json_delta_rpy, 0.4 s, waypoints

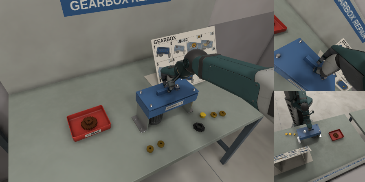R 509 -405 178, -5 -7 -100, 81 -59 0, 3, tips 15 33 124, 16 57 125, 6 45 62. Base. Camera 369 170 699, 32 -65 -69, -88 -47 3

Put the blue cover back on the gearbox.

{"arm": {"position": {"x": -1.1, "y": 0.3, "z": -4.8}, "grip": 0.00, "thumb": {"thumb_x": 1.0, "thumb_y": 11.7, "thumb_z": -3.8}, "index": {"index_x": 2.0, "index_y": -11.6, "index_z": -4.2}, "middle": {"middle_x": 0.0, "middle_y": 0.0, "middle_z": -0.2}}}
